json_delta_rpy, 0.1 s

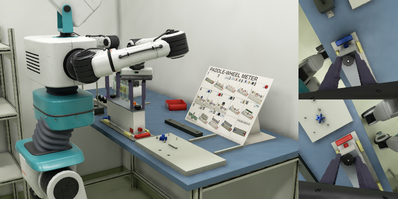R 349 -78 140, 0 0 -100, -79 62 0, 39. L 358 166 140, 0 0 -100, 95 -32 0, 37. Base. Camera -457 -1385 550, 54 81 -24, 83 -55 -1

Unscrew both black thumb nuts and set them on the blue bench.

{"right": {"rotation": {"roll": 0.0, "pitch": 0.0, "yaw": -12.0}, "grip": 0.34}, "left": {"rotation": {"roll": 0.0, "pitch": 0.0, "yaw": -11.9}, "grip": 0.34}}
